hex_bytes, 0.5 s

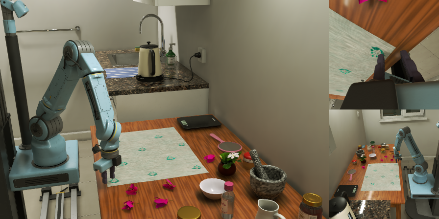R -219 705 1228, -1 100 0, -51 0 -86, 34. Base. Camera 739, 0 33 94, 100 1 0

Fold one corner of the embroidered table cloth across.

8088118A8800800800872800800800
